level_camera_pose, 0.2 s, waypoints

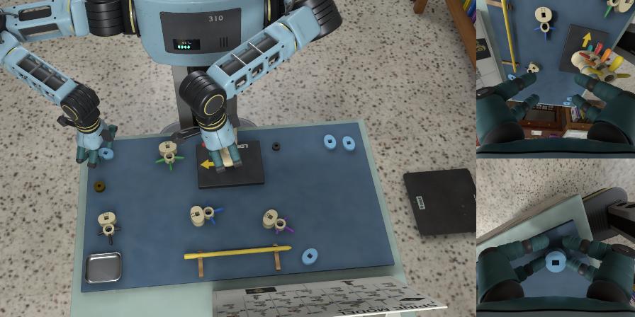R -359 1218 772, 0 100 0, 33 0 94, 15, tips 19 -15 108, 19 16 107, -19 22 109, -19 -22 110. L -19 994 634, 18 98 5, -27 0 96, 50, tips 19 32 118, 19 -34 120, -19 -33 119, -19 33 119. Base. Camera 1219, 1 85 53, 100 -1 0
R410804443500600500533500594015t500500500i500500500m500500500r500500500 L495748409518598505473500596050t500500500i500500500m500500500r500500500 B500500500

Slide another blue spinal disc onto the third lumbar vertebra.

R410804443500600500534500594014t500501500i500499500m500494498r500507498 L510755393512599505459500591047t500496495i500504494m500504494r500496494
